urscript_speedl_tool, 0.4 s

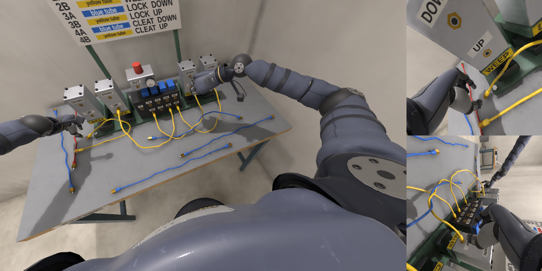R -26 414 494, -36 71 61, -86 1 -52, 13, tips 15 27 124, 15 66 125, 6 44 74, -10 40 66, -21 39 59. L -579 533 351, -15 99 0, 38 6 -92, 17, tips 15 -25 124, 15 -69 125, 7 -44 74, -10 -40 65, -21 -39 59. Base. Camera 603, 0 85 53, 100 0 0

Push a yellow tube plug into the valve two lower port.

speedl(in_tool([0.000, 0.000, 0.000, 0.00, 0.00, 0.00]), a=5) # right
rq_move(221) # right
set_thumb([0.000, 0.000, 0.000]) # right
set_index([0.000, 0.000, 0.000]) # right
set_middle([0.000, 0.000, 0.000]) # right
set_ring([0.000, 0.000, 0.000]) # right
set_little([0.000, 0.000, 0.000]) # right
speedl(in_tool([0.021, -0.006, 0.056, 0.00, -0.03, -0.07]), a=5) # left
rq_move(209) # left
set_thumb([0.000, 0.000, 0.000]) # left
set_index([0.000, 0.000, 0.000]) # left
set_middle([0.000, 0.000, 0.000]) # left
set_ring([0.000, 0.000, 0.000]) # left
set_little([0.000, 0.000, 0.000]) # left
set_base([0.000, 0.000, 0.000])
